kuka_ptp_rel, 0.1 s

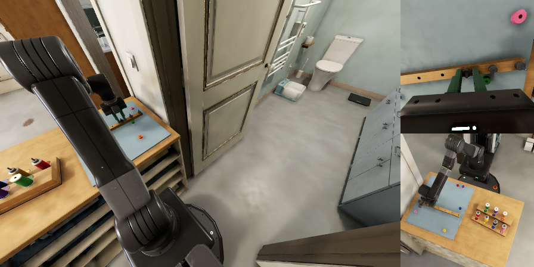R joints 9 46 68 0 66 -6, 626 -151 38, 0 0 -100, -5 -100 0, 23. Torso joints 396. Base. Head -45 48. Camera -112 -56 576, 47 -47 -75, -71 -71 0

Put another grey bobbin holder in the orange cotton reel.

GRIP(0.0)
